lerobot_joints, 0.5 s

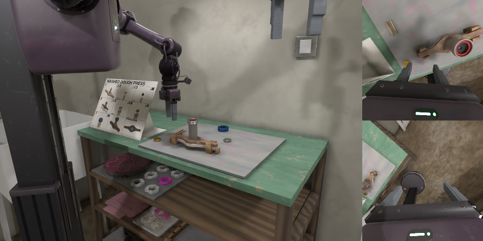R joints -31 143 40 104 -73 40 142, 473 -253 1277, 0 0 -100, 0 -100 0, 110. L joints 94 86 -124 127 -64 -17 -38, 293 340 978, 0 -1 -100, 28 -96 1, 55. Torso joints 891. Camera 211 -698 1253, 11 95 -27, 99 -13 -4
{"right_j1.pos": -30.9, "right_j2.pos": 142.5, "right_j3.pos": 39.9, "right_j4.pos": 103.8, "right_j5.pos": -73.0, "right_j6.pos": 40.3, "right_j7.pos": 142.1, "right_grip.pos": 100, "left_j1.pos": 93.9, "left_j2.pos": 86.5, "left_j3.pos": -124.4, "left_j4.pos": 126.5, "left_j5.pos": -64.3, "left_j6.pos": -17.2, "left_j7.pos": -37.9, "left_grip.pos": 50, "t1.pos": 890.5}

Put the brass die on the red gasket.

{"right_j1.pos": -31.3, "right_j2.pos": 142.7, "right_j3.pos": 39.8, "right_j4.pos": 103.5, "right_j5.pos": -72.9, "right_j6.pos": 40.2, "right_j7.pos": 142.1, "right_grip.pos": 100, "left_j1.pos": 78.3, "left_j2.pos": 94.1, "left_j3.pos": -128.1, "left_j4.pos": 119.6, "left_j5.pos": -44.0, "left_j6.pos": -21.3, "left_j7.pos": -41.9, "left_grip.pos": 50, "t1.pos": 891.4}
